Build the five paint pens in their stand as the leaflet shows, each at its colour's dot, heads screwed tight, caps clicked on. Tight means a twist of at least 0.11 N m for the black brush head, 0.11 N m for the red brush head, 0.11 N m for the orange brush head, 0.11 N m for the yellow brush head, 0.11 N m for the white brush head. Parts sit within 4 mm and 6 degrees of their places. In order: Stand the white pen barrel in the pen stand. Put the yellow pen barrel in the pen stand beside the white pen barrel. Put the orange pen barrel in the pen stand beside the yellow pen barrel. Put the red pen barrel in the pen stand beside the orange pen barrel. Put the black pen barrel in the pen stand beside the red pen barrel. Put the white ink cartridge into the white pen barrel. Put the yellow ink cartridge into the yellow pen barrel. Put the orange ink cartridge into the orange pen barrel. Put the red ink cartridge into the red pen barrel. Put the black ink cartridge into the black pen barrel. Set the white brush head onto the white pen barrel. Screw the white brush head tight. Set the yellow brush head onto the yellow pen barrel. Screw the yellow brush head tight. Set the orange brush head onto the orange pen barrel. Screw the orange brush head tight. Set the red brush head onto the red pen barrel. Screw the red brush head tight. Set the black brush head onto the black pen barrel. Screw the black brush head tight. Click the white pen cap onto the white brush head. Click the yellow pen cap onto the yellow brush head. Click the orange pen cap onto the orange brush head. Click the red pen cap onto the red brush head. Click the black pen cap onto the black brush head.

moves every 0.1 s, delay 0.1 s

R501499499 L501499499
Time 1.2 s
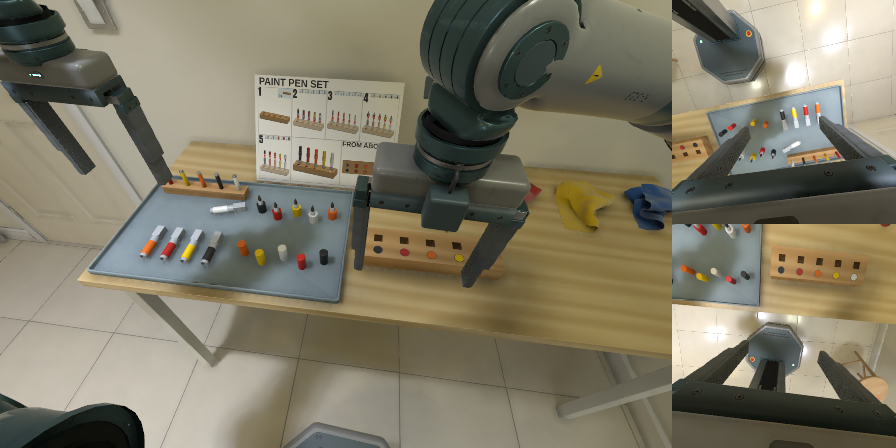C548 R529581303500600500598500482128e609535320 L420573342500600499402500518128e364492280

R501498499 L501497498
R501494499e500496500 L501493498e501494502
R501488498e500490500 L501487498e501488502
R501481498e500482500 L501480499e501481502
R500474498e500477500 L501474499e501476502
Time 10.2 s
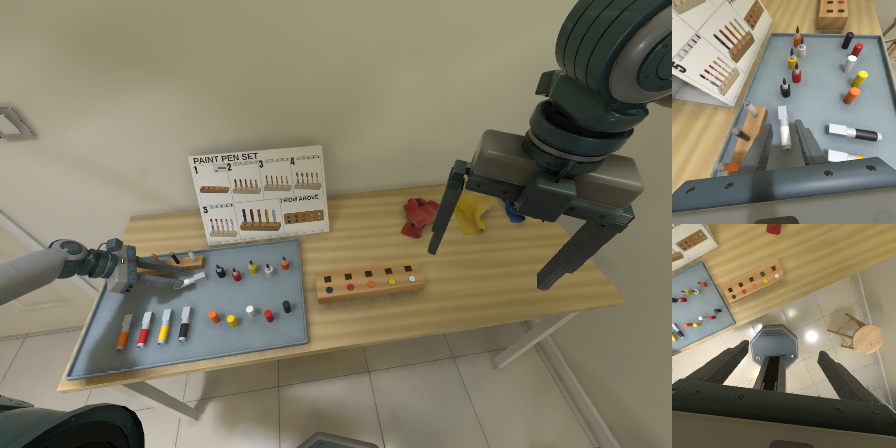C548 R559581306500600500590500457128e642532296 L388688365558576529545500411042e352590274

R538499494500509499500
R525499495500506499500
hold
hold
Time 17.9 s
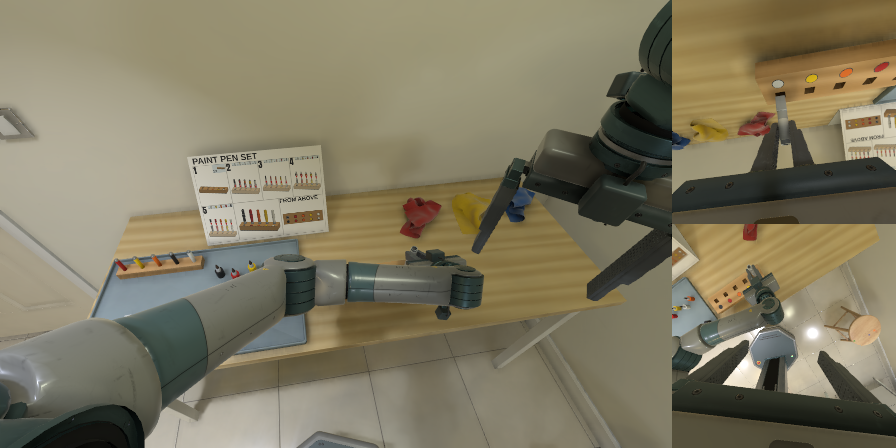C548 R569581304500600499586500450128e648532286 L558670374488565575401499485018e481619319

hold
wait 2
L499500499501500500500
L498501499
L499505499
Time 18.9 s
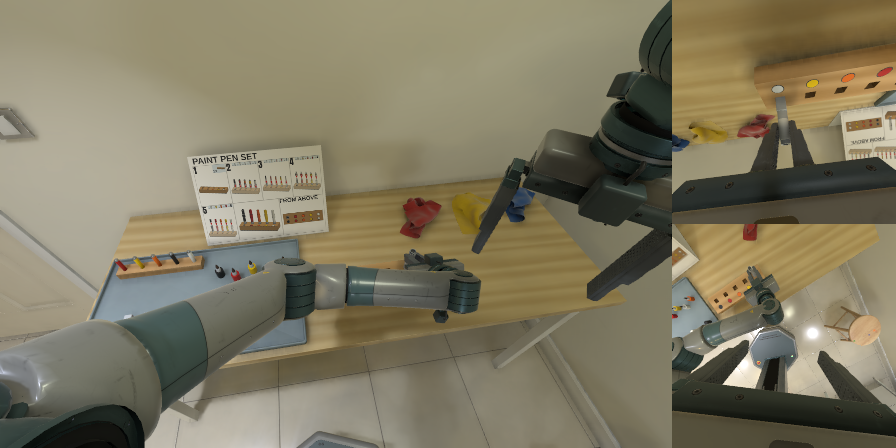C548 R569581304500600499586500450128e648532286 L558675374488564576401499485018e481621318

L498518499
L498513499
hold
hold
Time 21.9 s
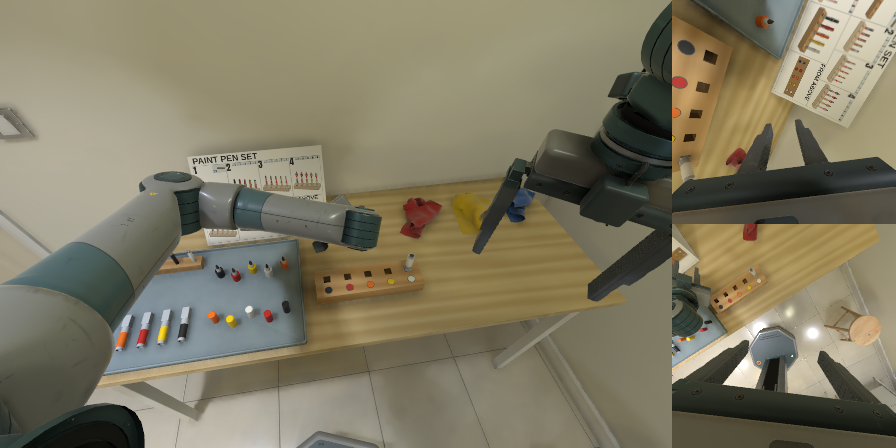C548 R569581304500600499586500450128e649532286 L501649390489568572446435553041e422587342

L421520506494523524500e435474488
L423520500494523523500e438476484
L426520493494523523500e443477482
L428518486494523523500e446477480
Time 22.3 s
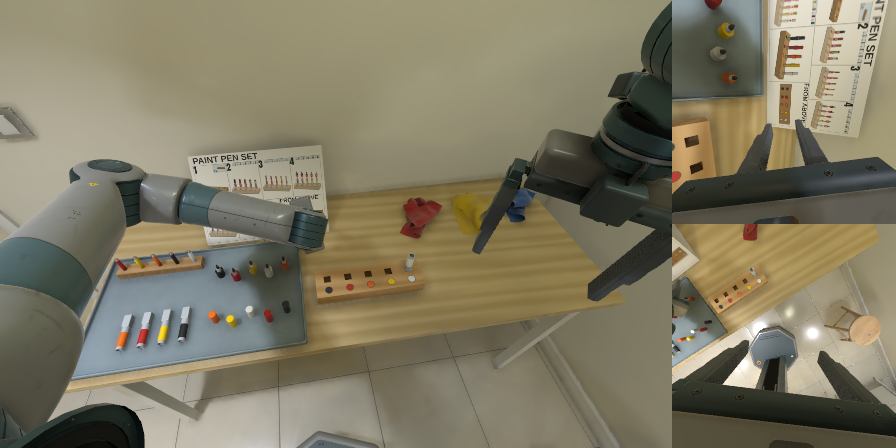C548 R569581304500600499586500450128e649532286 L477656392489570571480429567041e402579338

L430518481494523523500
L430518476494523523500
L430519472494523523500
L430519467495524523500e452482469
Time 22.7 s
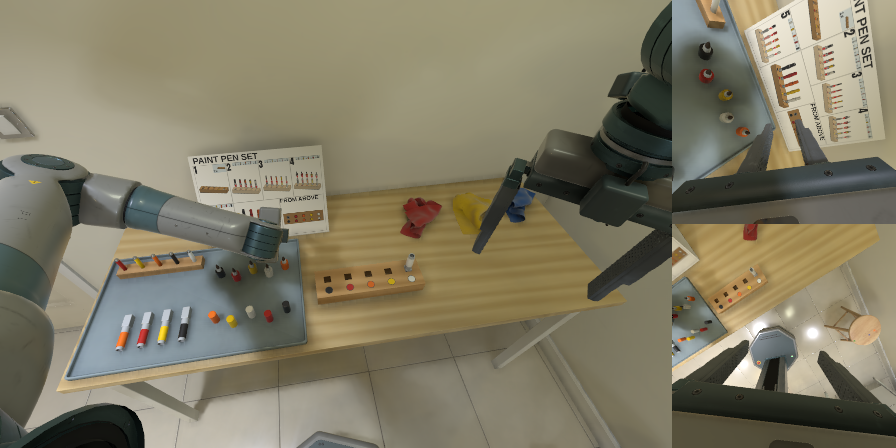C548 R569581304500600499586500450128e649532286 L454662386489572569516433572041e385573330

L431519463495524522500e451489462
L434519458494524522500e451495456
L436520454494524522500e450502448
L437521448494524522500e452503444
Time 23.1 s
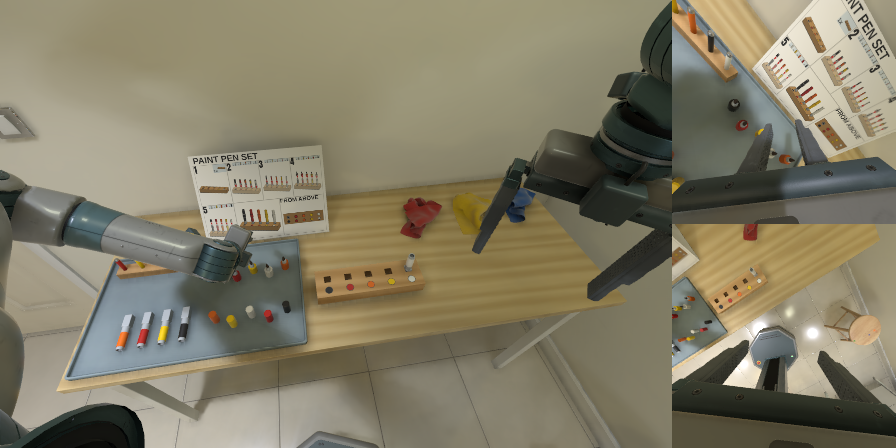C548 R569581304500600499586500450128e650532286 L433668375489573567550445567041e369570316

L438520444495524522500e454501441
L440520441495524522500e458501439
L442520440495524522500e463498441
L443520439495524521500e466493441
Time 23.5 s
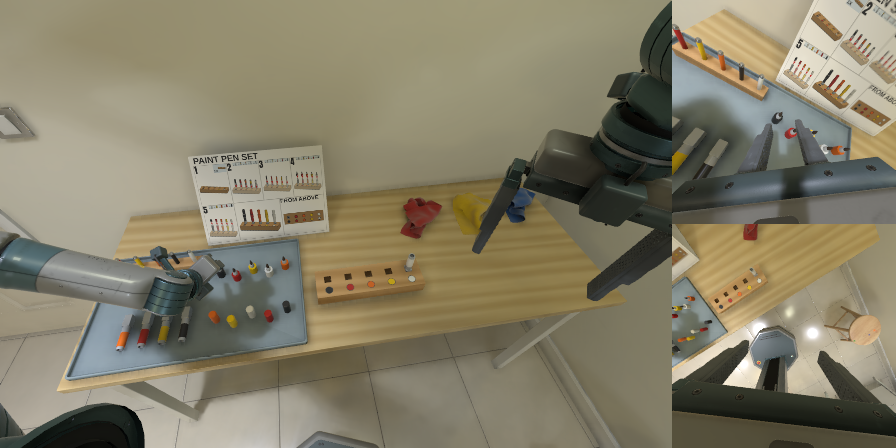C548 R569581305500600499586500450128e650533286 L414675357489575566577465553041e355571297

L443519439495524520500e471489444
L446520439495523519500
L451522442496522518500
L462522452496519516500
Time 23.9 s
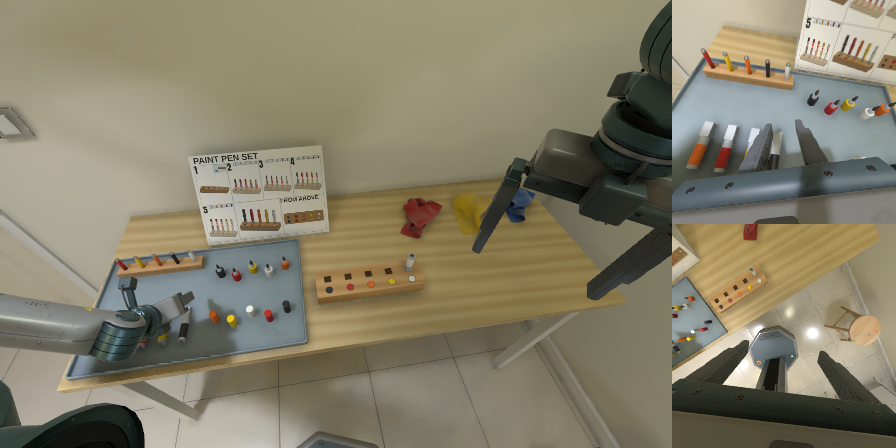C548 R569581305500600499586500450128e650533287 L394683336490576564595489529041e347567281

L473521465497515512500
L485515480498509508500
L492508490
hold
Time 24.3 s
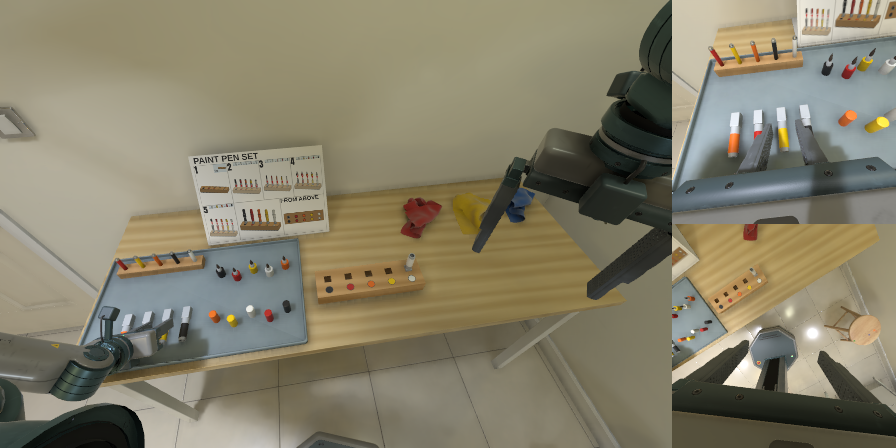C548 R569581305500600499586500450128e650533287 L387688328490576564599500516041e346567278

hold
hold
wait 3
L502498500
hold
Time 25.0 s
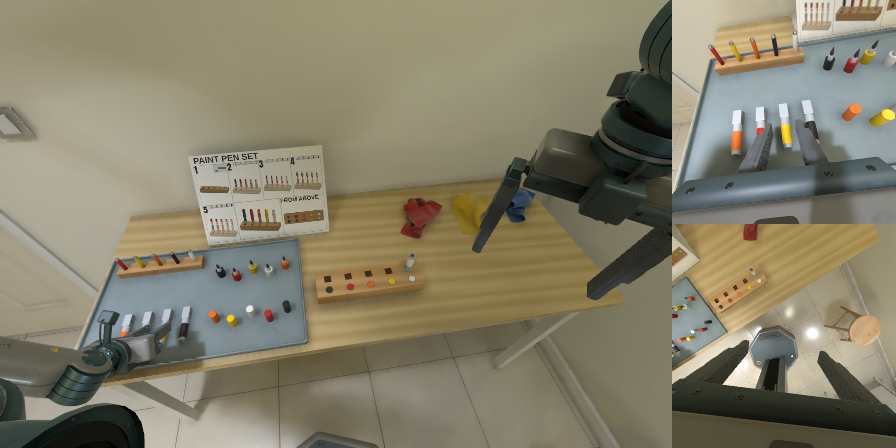C548 R569581305500600499586500450128e650533287 L387689327489576564599501516041e346567278

hold
hold
L502507499
L502514498
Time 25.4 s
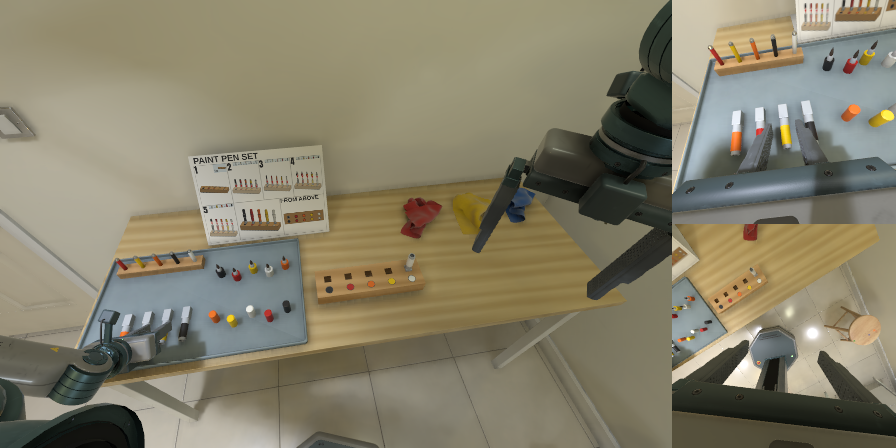C548 R569581305500600499586500450128e650533287 L387689328489576564599501516041e346568278

L503520498
L503519498
L502514498
hold
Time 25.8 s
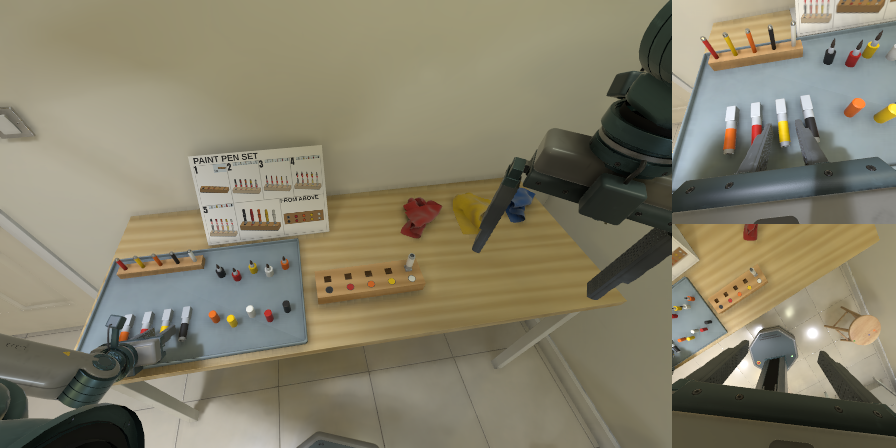C548 R569581305500600499586500450128e650533286 L388695327489576564599500516041e349572282

hold
hold
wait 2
L500499499
L499499499500500500460
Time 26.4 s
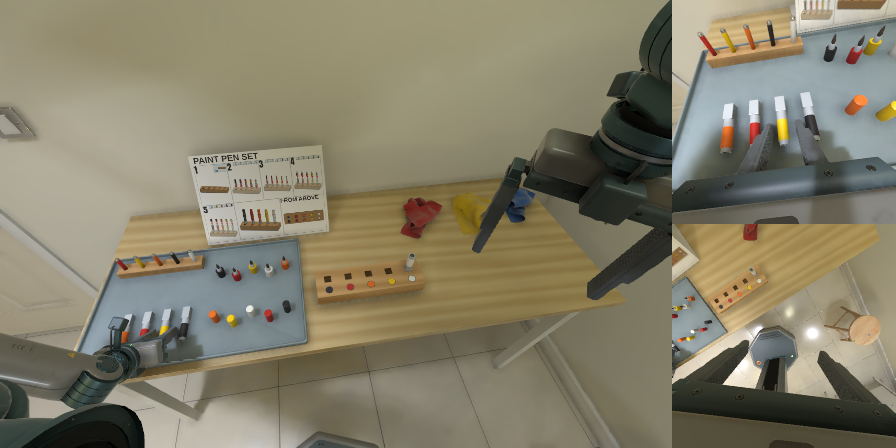C548 R569581305500600499586500450128e650532286 L388696327489576564599500516041e349573282

L499499499500500500460
L499499499500500500473
hold
hold
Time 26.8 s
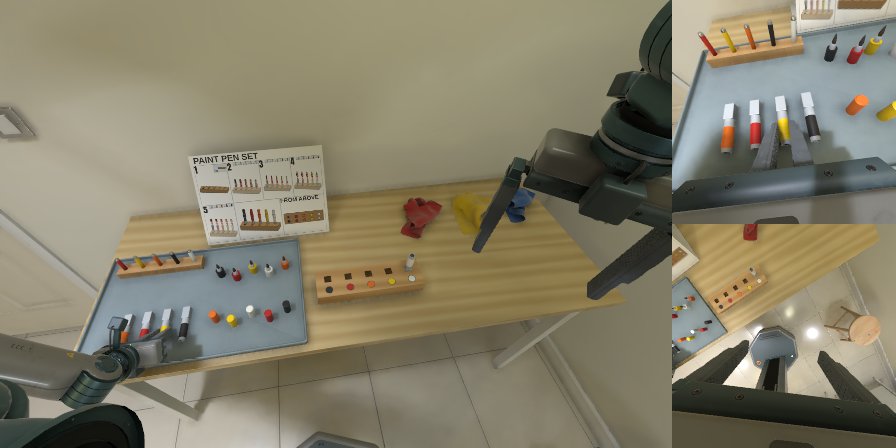C548 R569581305500600499586500450128e650532287 L387696327489576564599500516018e349573282

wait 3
L503487499500499497500
L508475500499497493500
L524463505498494486500
L542459510497491480500
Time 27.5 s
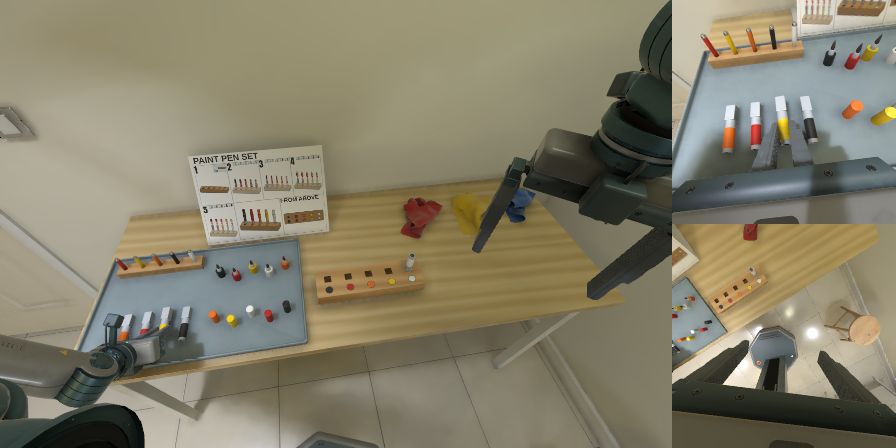C548 R569581305500600499586500450128e650532286 L391689328494578562598492520018e347568278

L560463517496489476500
L571470520495488474500
L580477522493487473500
L584482523492487473500
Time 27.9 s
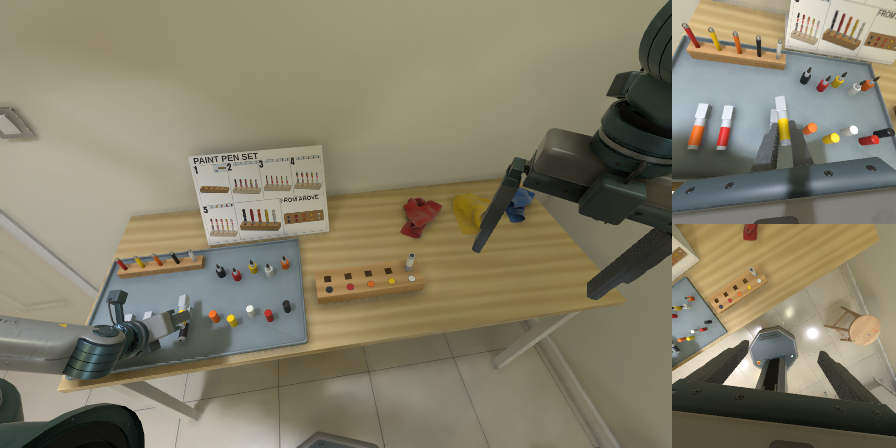C548 R569581305500600499586500450128e650533287 L410680334506581558590470532018e347566280

L586485522491487473500
L586487521490487473500
L585488520489486474500
L585488520488486475500e531520547
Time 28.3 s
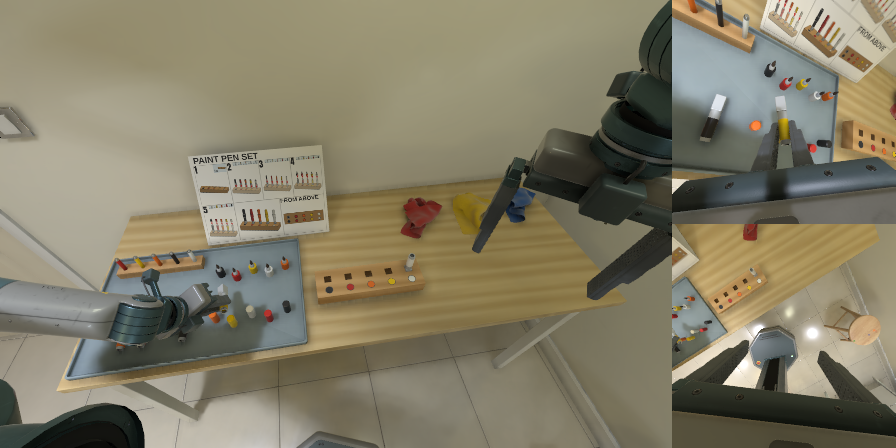C548 R569581305500600499586500450128e650532286 L437676341522583552572450549018e353573292

L586488521487486475500
L586488521486487476500
L585489523485487477500
L584490524484487477500
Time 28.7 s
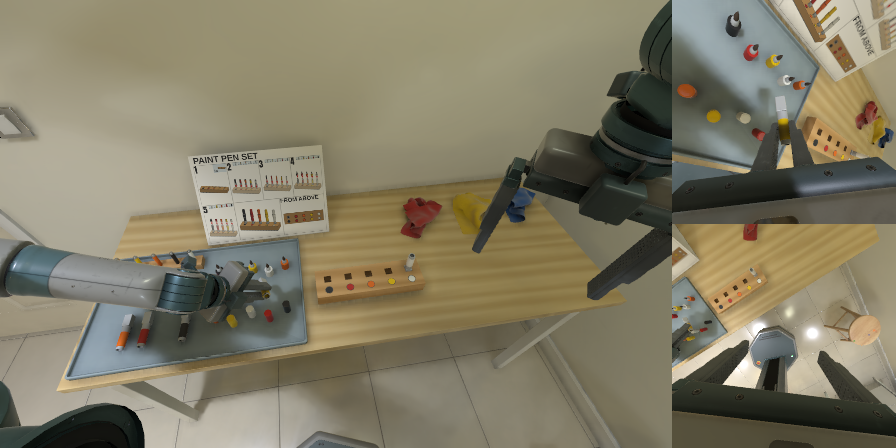C548 R569581305500600499586500450128e649532286 L467673350538582543545443569018e364579307

L583489524483487478500e545518542
L583487523482487478500e546516540
L582485521482487479500e547514538
L580484519481487479500e547512535
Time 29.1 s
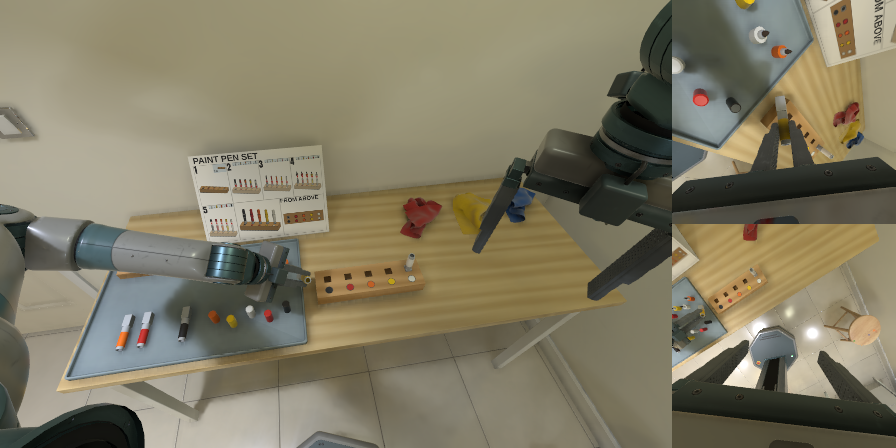C548 R569581305500600499586500450128e649532286 L489670357551579534524449583018e378585319

L581485518480487480500e550513533
L583487518479488481500e555514532
L585488519478488482500
L584490519477489482500
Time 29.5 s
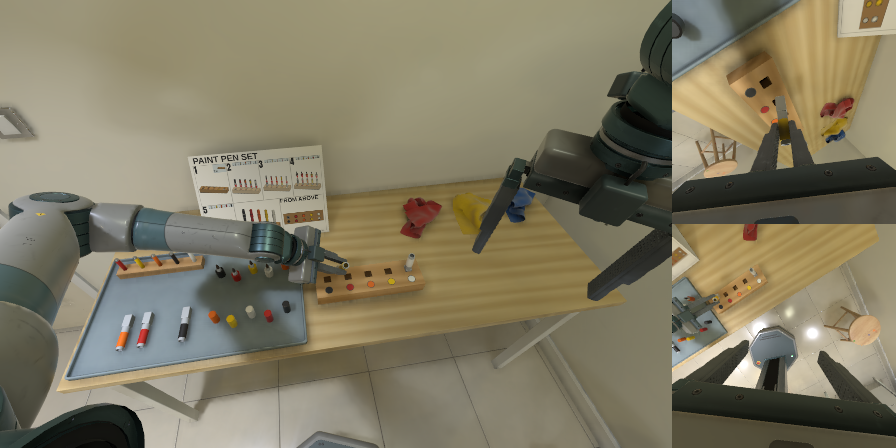C548 R569581304500600500586500450128e649532286 L516666363563574524503467594018e394589330

L580495520477489483500
L573503520478491485500
L555511517482492488500
L535517513487494491500
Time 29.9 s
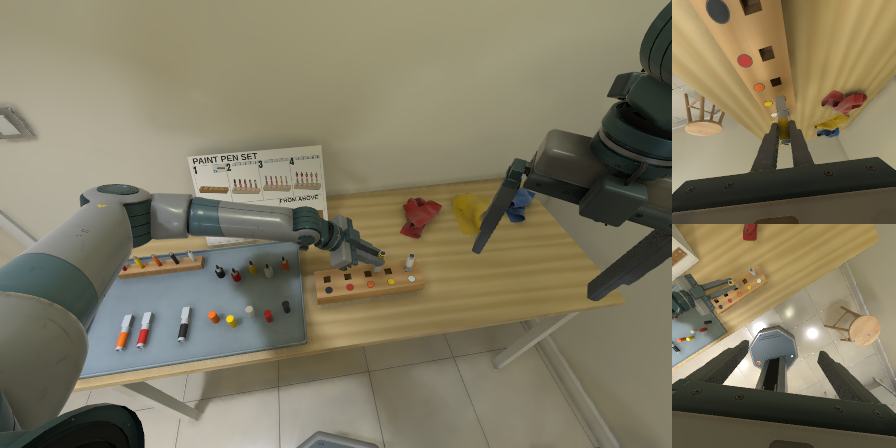C548 R569581304500600499586500450128e649532286 L539667369573567514489492599018e413592338

L516514507
L505509503
L500503500499499499500
hold
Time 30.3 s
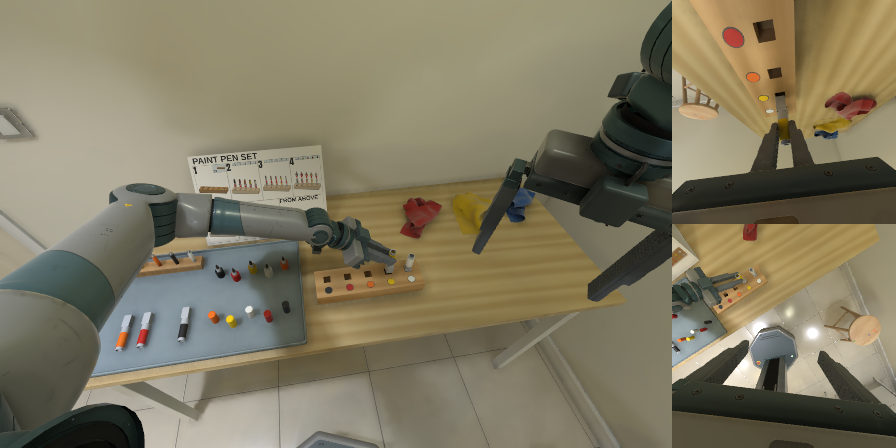C548 R569581304500600499586500450128e649532286 L543671371576564512485499599018e418593339

hold
hold
L499500500
L498501500
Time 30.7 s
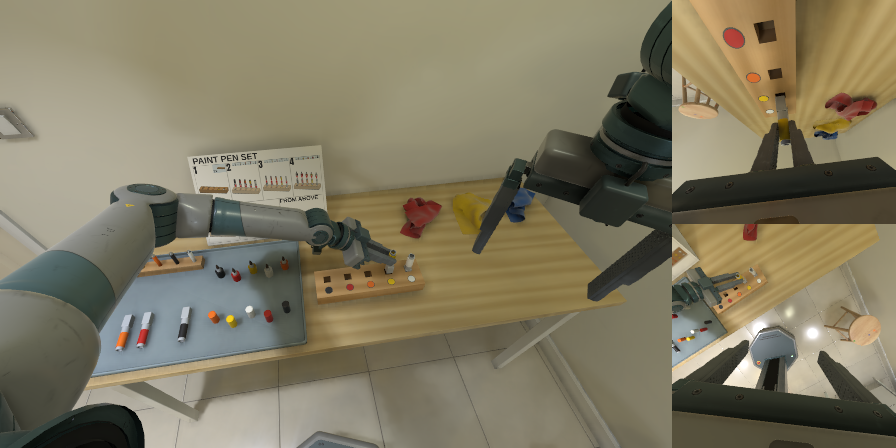C548 R569581304500600499586500450128e649532286 L543671371576564512485499599018e418593339

L497503500
L497506499
L498510499
L499514499e508503501
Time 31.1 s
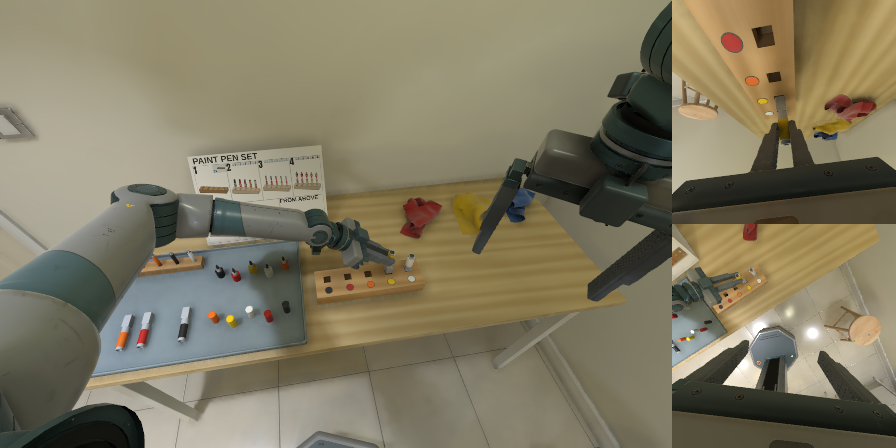C548 R569581304500600499586500450128e649532286 L543673372576564512485499599018e419594339

L499518500
L499518501
L498513501
hold
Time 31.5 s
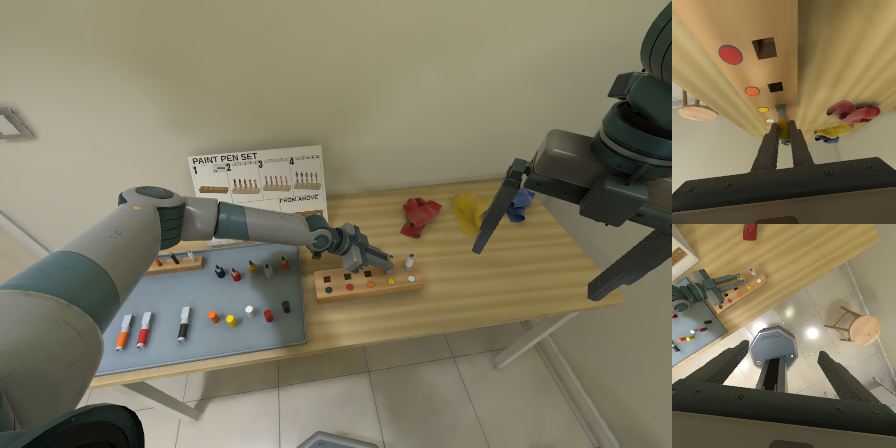C548 R569581304500600499586500450128e649532286 L543679372576564511486500599018e421595339

hold
hold
hold
L499500500501500500523
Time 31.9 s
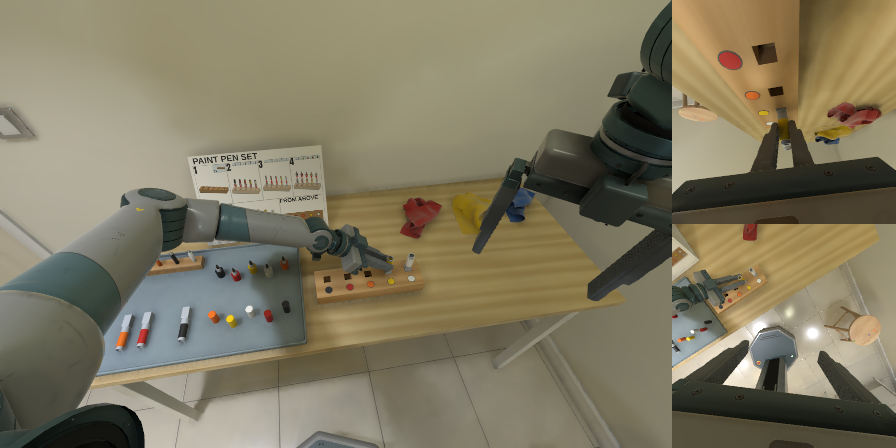C548 R569581304500600500586500450128e649532286 L543679372576564511486500599021e421596339

hold
hold
hold
hold
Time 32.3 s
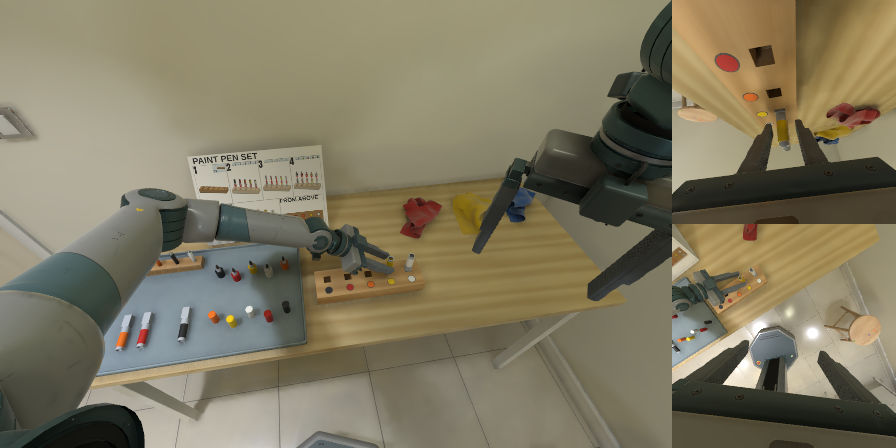C548 R569581304500600499586500450128e649532286 L543679372576564512486499599041e421596338

hold
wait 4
L499498497
L499498496
hold
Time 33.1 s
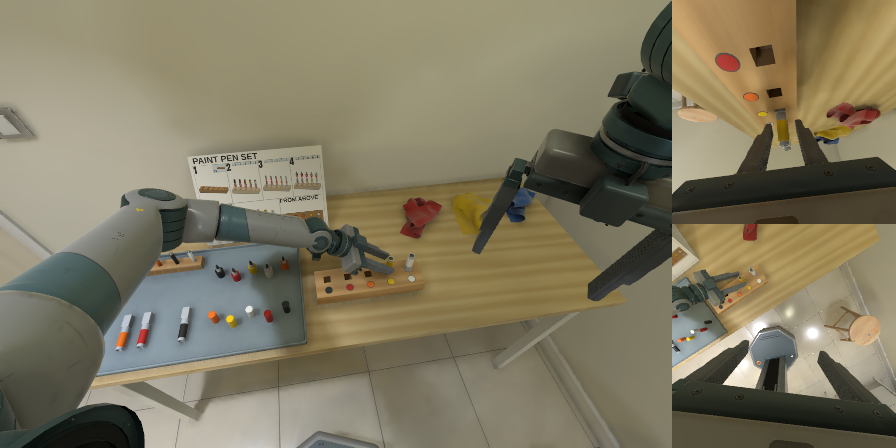C548 R569581304500600499586500450128e649532286 L543679372576564512486499599041e421596338

hold
hold
hold
L499486498502500501500
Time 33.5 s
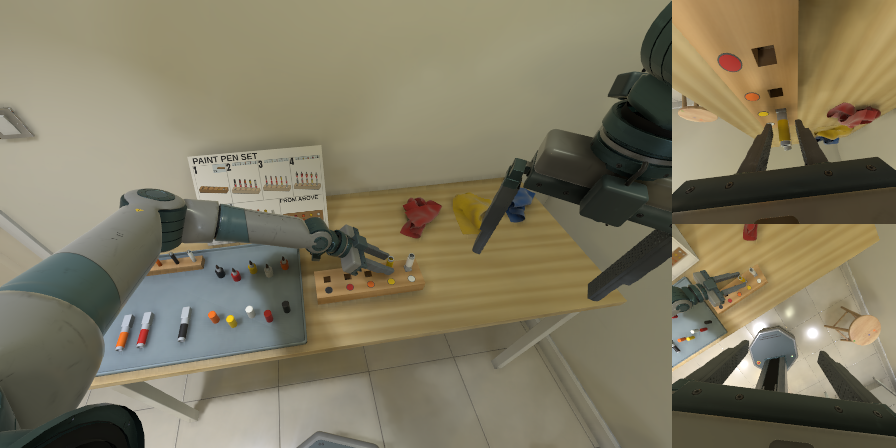C548 R569581304500600499586500450128e649532286 L542679372576564512486499599041e421596338

L496473497504501503500
L482464493508503505500
L464464487513505508500
L445473484517506510500
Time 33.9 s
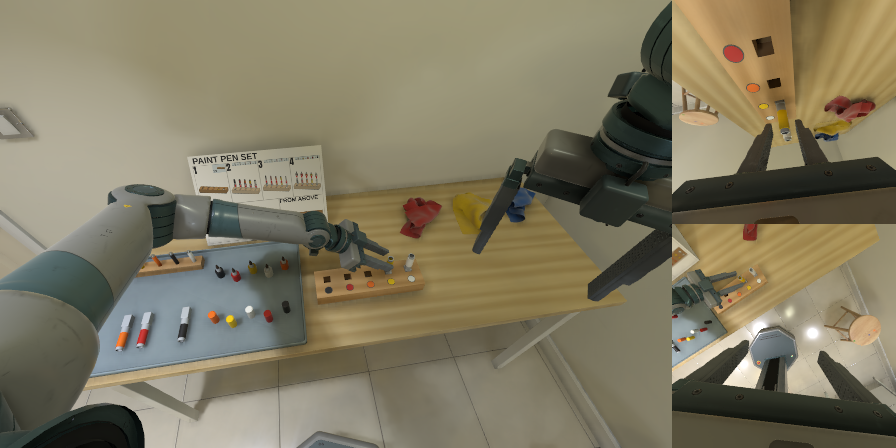C548 R569581304500600499586500450128e649532286 L538671370573567514489491599041e413592337

L432484482520508512500
L423495481520509514500
L420503480520510515500
L418508479520510516500
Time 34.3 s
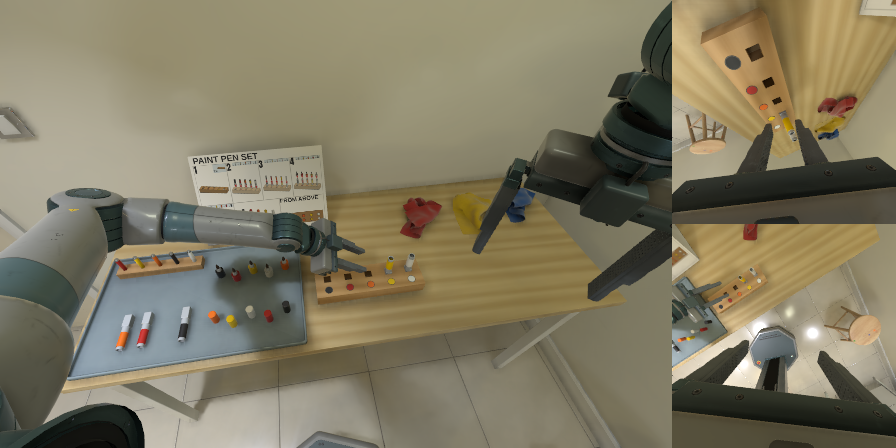C548 R569581304500600499586500450128e649532286 L512668364563574525502467594041e395589330

L417510478519510516500
L418509479519511516500
L419507478518511517500
L419507477517511518500
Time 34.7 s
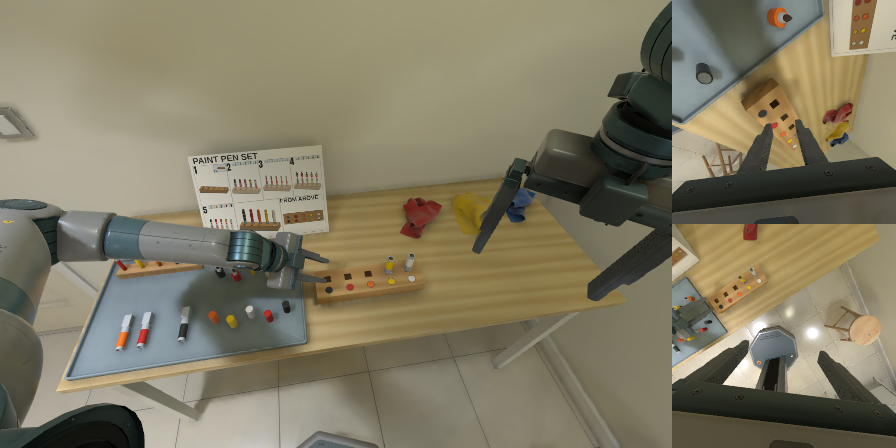C548 R569581304500600499586500450128e650532286 L486671357553578534520450584041e377585318

L419507477516511519500e456478463
L418508477516511519500e458476461
L418508478515512519500
L417508477515512520500
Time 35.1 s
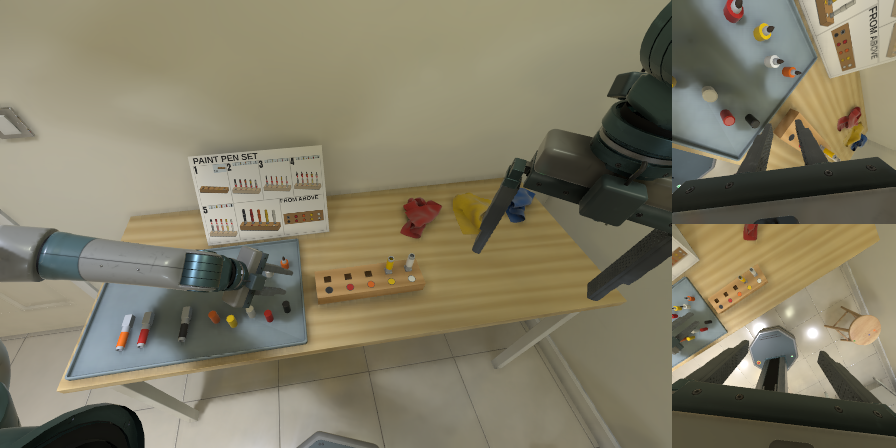C548 R569581305500600499586500450128e650533286 L460673350541581542542442570041e363578305

L417508475514512521500
L416508473513512521500
L416508473512512521500
L417507474511512522500
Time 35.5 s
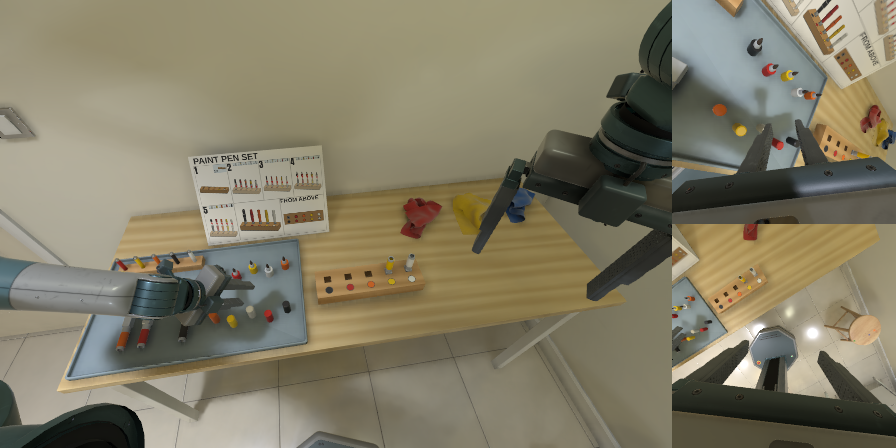C548 R569581305500600499586500450128e650533286 L434676342528582549563445555041e352571290

L419506475511512522500
L420506476510512523500
L419506477509512523500
L418508477508511523500
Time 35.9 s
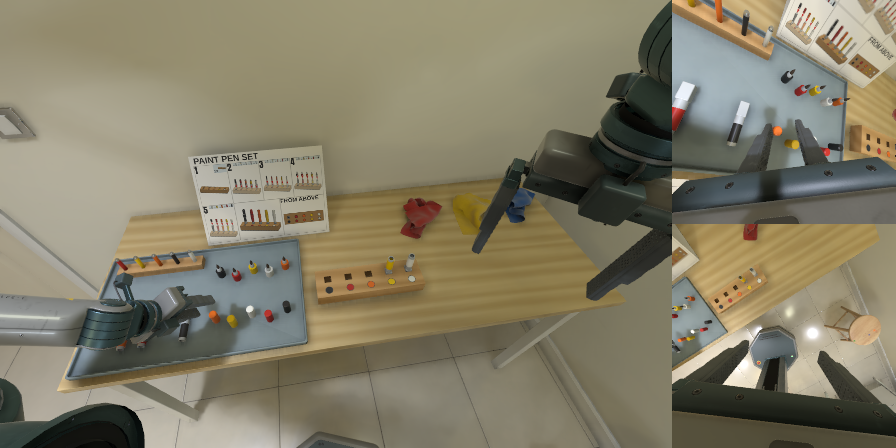C548 R569581305500600499586500450128e650533286 L408679335515582555582458540041e345563276

L417510477508511524500
L417510477507511524500
L417510477506512524500
L419511478505511524500
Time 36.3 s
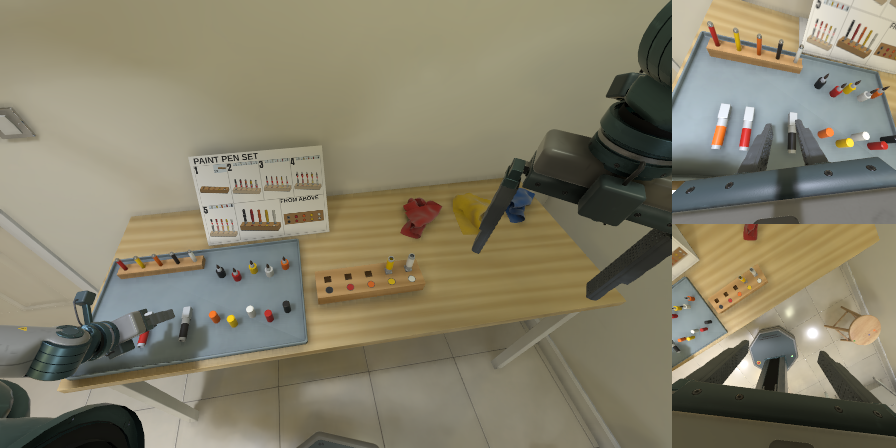C548 R569581305500600499586500450128e650533287 L385682329503580560593476528041e342557267

L425512479504510522500
L440514483503508519500
L457515488502506515500
L476512493
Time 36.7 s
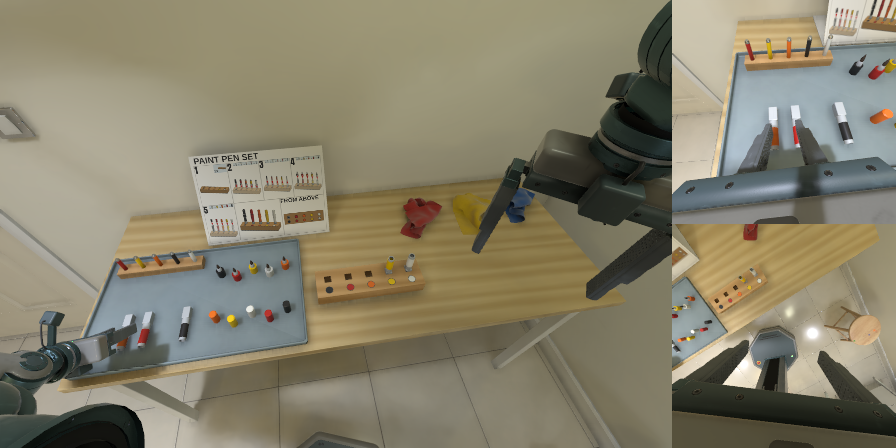C548 R569581305500600499586500450128e650533287 L364687324492577563598496518041e342556265

L488506496501502505500
hold
hold
hold
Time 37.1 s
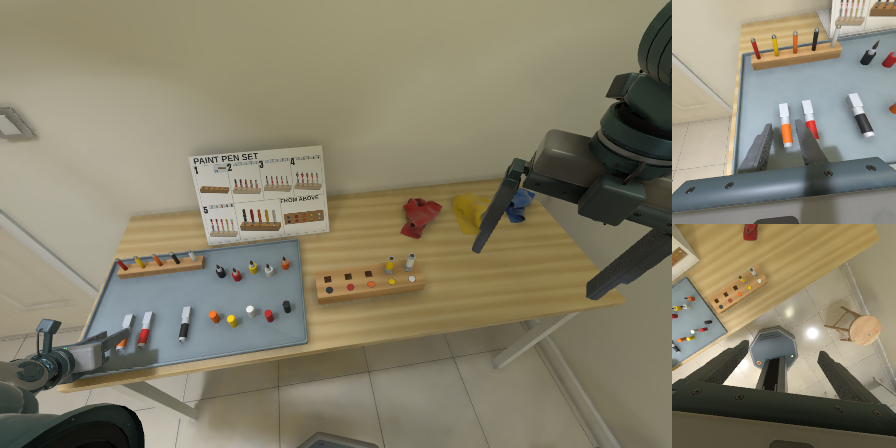C548 R569581305500600499586500450128e650533286 L361688323490576564599500516041e342557266

hold
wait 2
L501499500
L501500501
hold
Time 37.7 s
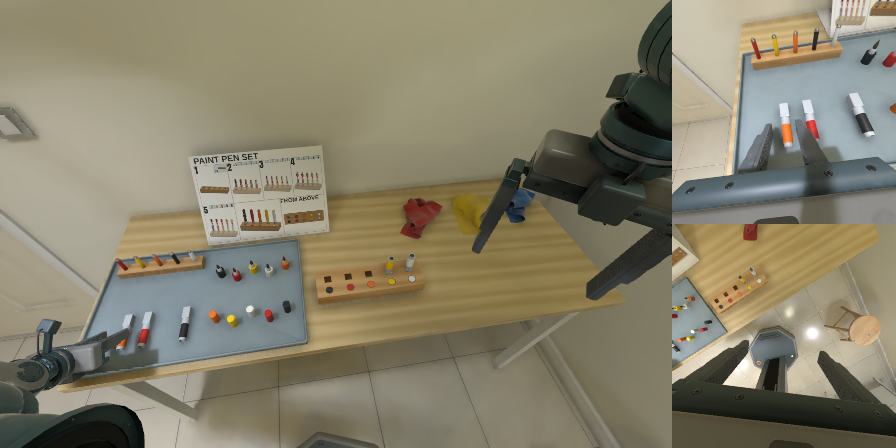C548 R569581305500600499586500450128e650533287 L361689323490576564599500516041e342558266

L501499500
hold
hold
L502507500
L503515501
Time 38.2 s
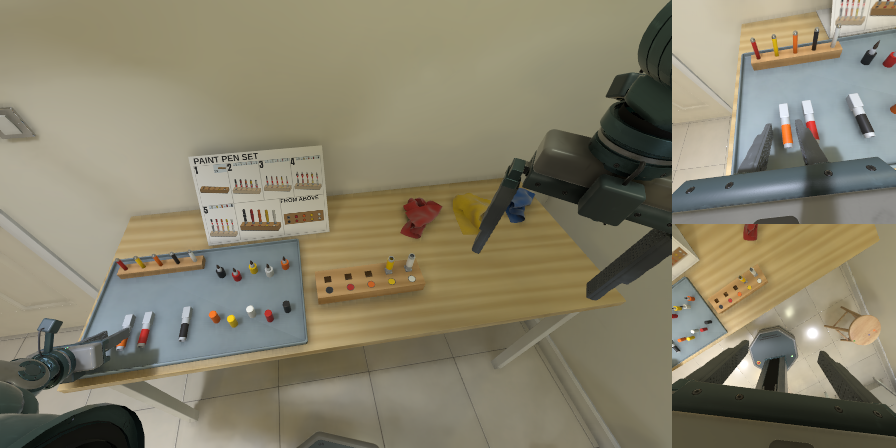C548 R569581305500600499586500450128e650533287 L361690323490576564599500516041e342558266

L503520501
L502520501
L502514500
hold
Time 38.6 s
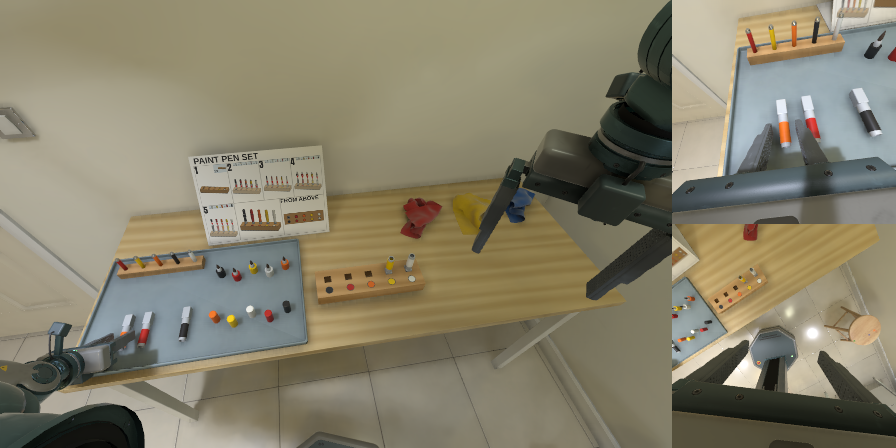C548 R569581305500600499586500450128e650533286 L362695324490576564599500516041e344564270

hold
hold
hold
hold
L501498499
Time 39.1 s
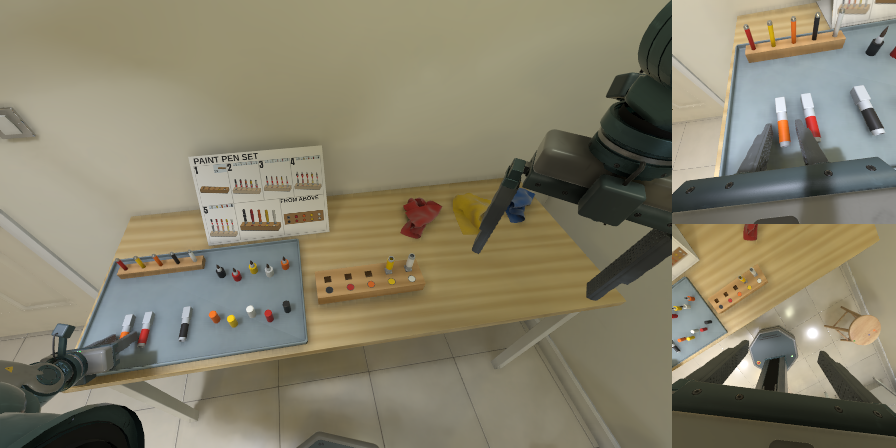C548 R569581305500600499586500450128e650533287 L362696324490576564599500516041e344564271

L502498498500500500460
L502497498500500500460
L501498498500500500470
hold
hold
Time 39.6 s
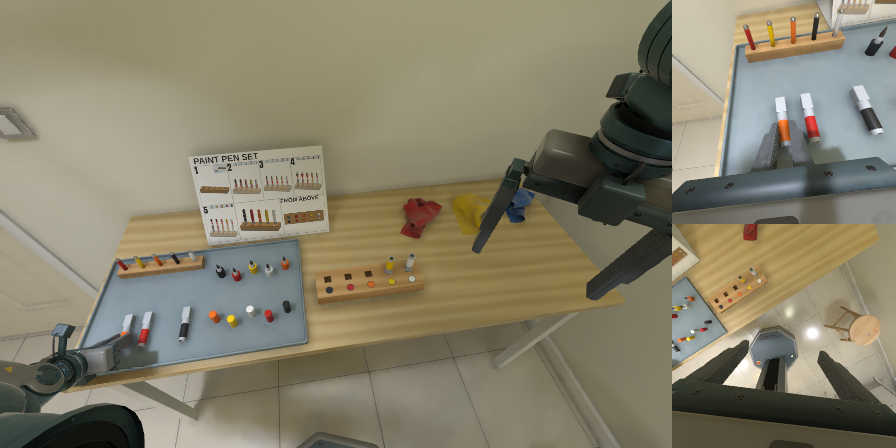C548 R569581305500600499586500450128e650533287 L362696324490576564599500516018e344564270

hold
L501486499
L504474499500499498500
L517464503499496493500
L533462507498494486500
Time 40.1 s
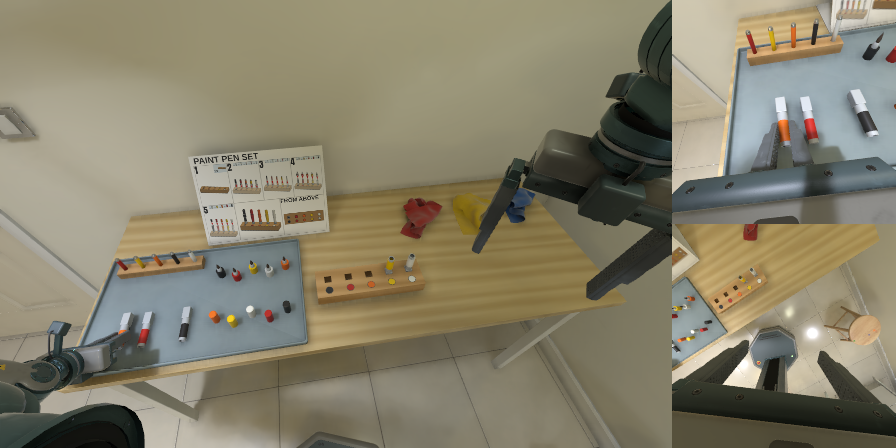C548 R569581305500600499586499450128e650533286 L363690324490577563598498517018e342559267

L552466514497491480500
L566472517496490476500
L576479520495488474500
L582485521494488474500
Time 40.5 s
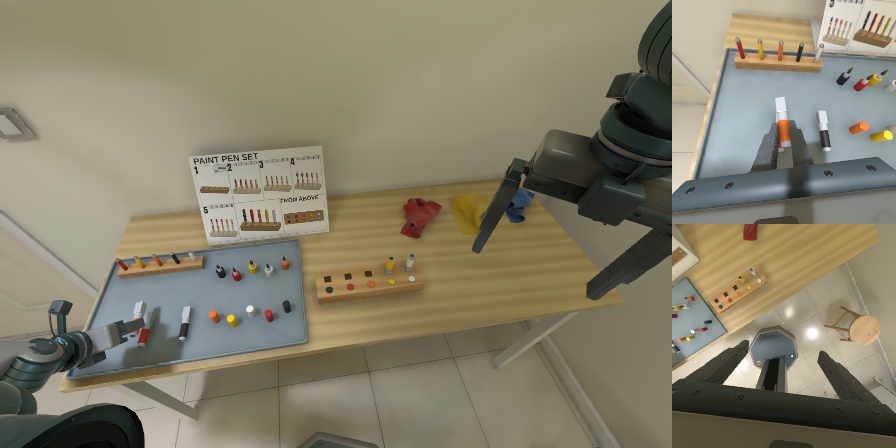C548 R569581305500600499586500450128e650533287 L381681329502580559593477529018e342555265

L585486521493487474500
L586485522492487474500
L586486521491487475500e510520534
L585487521490488475500e514521539
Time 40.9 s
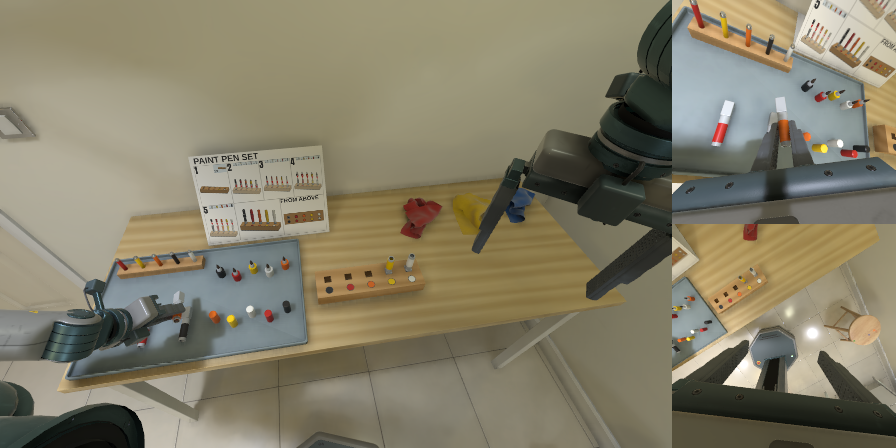C548 R569581305500600499586500450128e650533287 L408677336517582554578455544018e344561272

L586489522489487475500e518522546
L588490522487487475500
L586490520486487477500
L586489520486487477500
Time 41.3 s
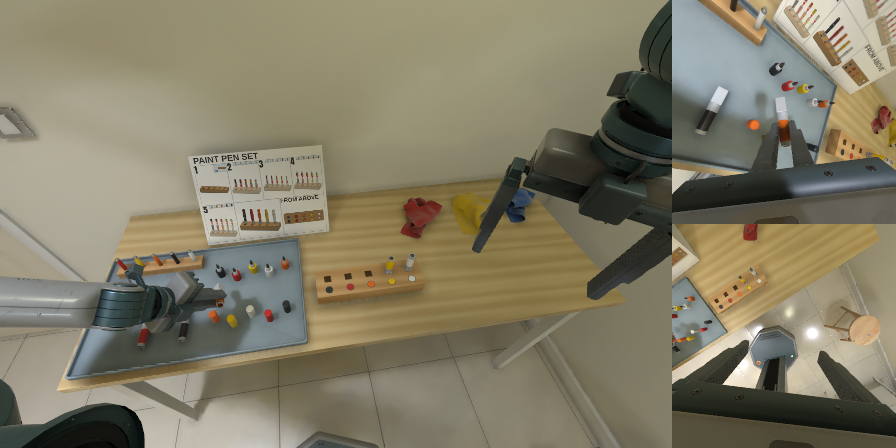C548 R569581305500600499586500450128e650532286 L434674344532582547556444561018e350568287

L586487519485487478500
L587485520484487478500
L585485520483488479500
L582485520483488479500e541517549
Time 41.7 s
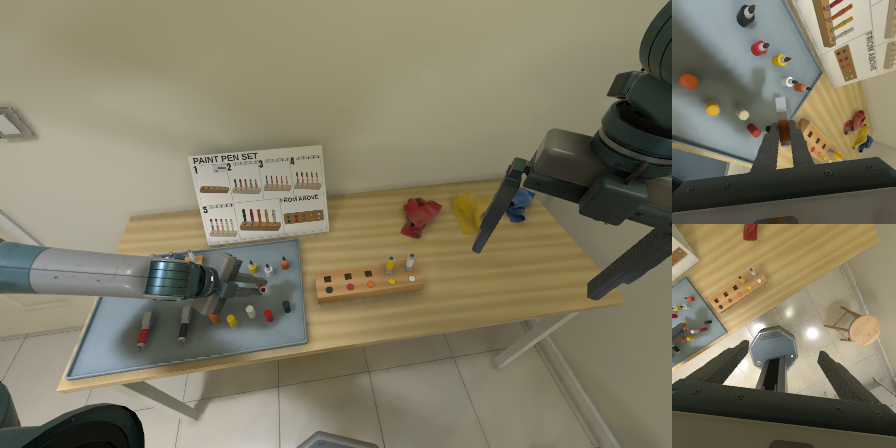C548 R569581305500600499586500450128e650532286 L461670350545581538533445577018e360575302

L580486522482488480500e543515548
L581488523481488481500
L582488524480489481500
L583488523480489482500
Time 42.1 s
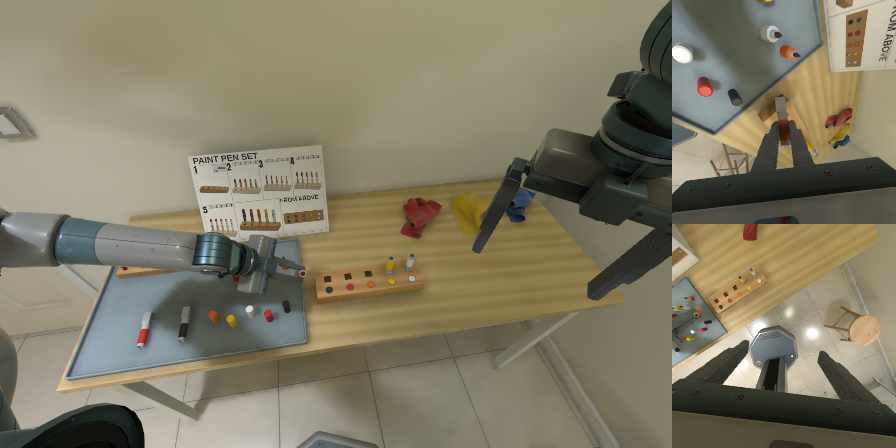C548 R569580305500600499586500450128e650532286 L487667358558576529511458590018e374580317

L583490521479489483500
L582494520478489483500
L579499518478490484500
L573504516479491486500
